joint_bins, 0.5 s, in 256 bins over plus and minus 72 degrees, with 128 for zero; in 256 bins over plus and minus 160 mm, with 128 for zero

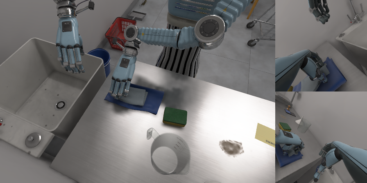R joints 0 52 12 105 74 -64 -26, 462 -346 533, 0 0 -100, 87 50 0, 79, tips 16 42 127, 25 137 127, 7 138 127, -11 138 123, -27 141 106. L joints 57 -6 -88 71 5 -86 104, 450 -194 395, 5 0 -100, -100 -6 -5, 44, tips 17 -60 130, 25 -121 127, 7 -120 127, -11 -119 123, -28 -122 107. Torso joints 580. Camera 784 48 1011, -48 -22 -85, -39 92 -2

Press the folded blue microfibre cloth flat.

128 128 128 128 128 128 128 187 128 128 128 128 128 128 128 128 128 128 128 128 128 128 128 142 138 133 153 141 113 126 108 128 128 127 128 128 128 128 128 128 128 128 128 128 128 128 128
